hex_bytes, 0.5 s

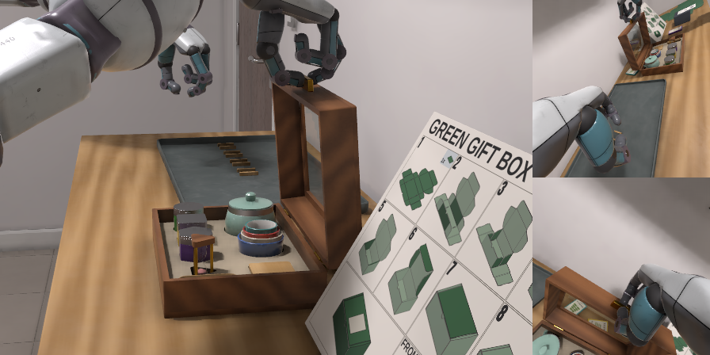R 60 156 1091, 14 99 3, 97 -15 18, 0, tips 24 46 133, 27 70 135, 9 55 79. L -163 249 1589, 0 100 0, -82 0 57, 11, tips 24 -36 133, 26 -80 135, 9 -54 93. Base. Camera 423, 0 26 97, 100 -1 0

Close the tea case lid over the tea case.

80360B7DF64B816805FFF800800800800800800800800800800800800800800800E7F800800800800800800800800800800800800
